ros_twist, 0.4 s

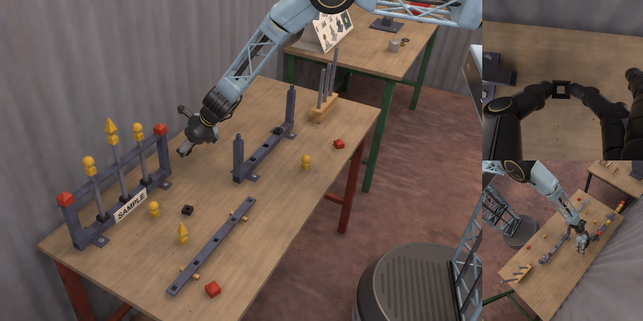R 987 -20 59, 50 -18 -84, -28 -96 4, 22, tips 0 -26 176, 30 98 175, 0 19 178, -30 98 175. Base. Camera 519 1135 964, 18 -77 -61, -97 -23 0

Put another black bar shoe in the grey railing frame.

twist: {linear: {x: -0.055, y: -0.019, z: 0.010}, angular: {x: -0.01, y: 0.03, z: 0.22}}
gripper: {position: 0.007}
thumb: {thumb_x: 0.000, thumb_y: 0.000, thumb_z: 0.000}
index: {index_x: 0.000, index_y: -0.004, index_z: 0.002}
middle: {middle_x: 0.000, middle_y: 0.000, middle_z: 0.000}
ring: {ring_x: 0.000, ring_y: 0.000, ring_z: 0.000}
cmd_vel: {linear: {x: 0.000, y: 0.000}, angular: {z: 0.000}}
